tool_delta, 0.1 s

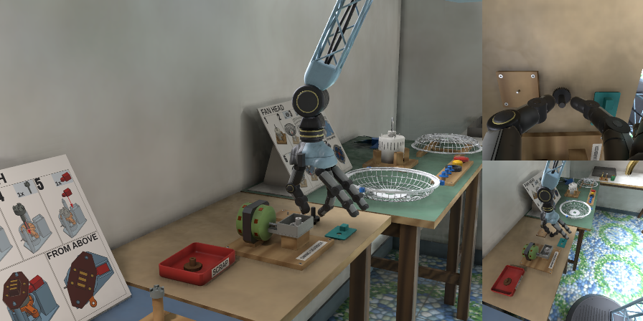R 177 433 1314, 3 100 -2, 82 -3 -57, 24, tips 0 -24 175, 30 124 157, 0 23 178, -30 124 157. Camera 480, -1 23 97, 100 2 0

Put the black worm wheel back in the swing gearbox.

R500500500500500500499t500500500i500500500m500499500r500500500
